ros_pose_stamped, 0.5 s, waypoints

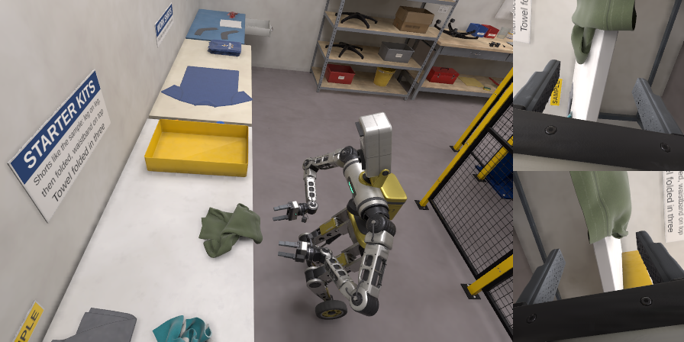R 418 -57 806, 98 19 -9, 9 2 100, 79. L 414 163 821, 97 -23 -13, -12 2 -99, 80. Base. Camera 687 883 2010, -10 -72 -68, -99 4 11
right_pose: {position: {x: 0.4184, y: -0.0575, z: 0.8056}, orientation: {x: 0.470, y: 0.570, z: 0.519, w: 0.430}}
right_gripper: {position: 0.0793}
left_pose: {position: {x: 0.4144, y: 0.1633, z: 0.8211}, orientation: {x: -0.467, y: 0.587, z: -0.519, w: 0.409}}
left_gripper: {position: 0.0805}
base: {forward: 0.0000, left: 0.0000, turn_left: 0.000}

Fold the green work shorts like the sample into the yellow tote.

right_pose: {position: {x: 0.4334, y: -0.0320, z: 0.7616}, orientation: {x: 0.465, y: 0.527, z: 0.533, w: 0.471}}
right_gripper: {position: 0.1003}
left_pose: {position: {x: 0.4142, y: 0.1624, z: 0.8215}, orientation: {x: -0.469, y: 0.590, z: -0.516, w: 0.407}}
base: {forward: 0.0010, left: 0.0000, turn_left: 0.000}
